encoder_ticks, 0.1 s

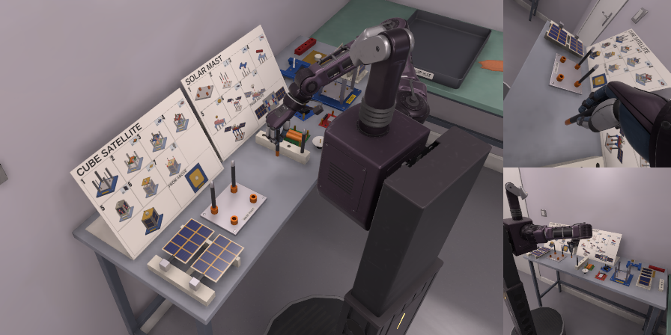R joints 102 52 -124 120 93 -29 -15, 408 -94 133, 0 -1 -100, 25 97 -1, 4, tips 13 31 105, 20 48 105, 5 47 106, -8 35 49, -18 34 44. Torso joints 737. Base. Camera -336 673 1099, 52 -46 -71, -66 -75 0
3207,2645,635,3415,3109,1716,1873,4,13,31,105,20,48,105,5,47,106,-8,35,49,-18,34,44,737,0,0,2048

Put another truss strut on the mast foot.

3189,2547,662,3472,2892,1715,2174,0,14,41,101,19,43,103,5,41,103,-8,36,48,-18,35,45,737,0,0,2048
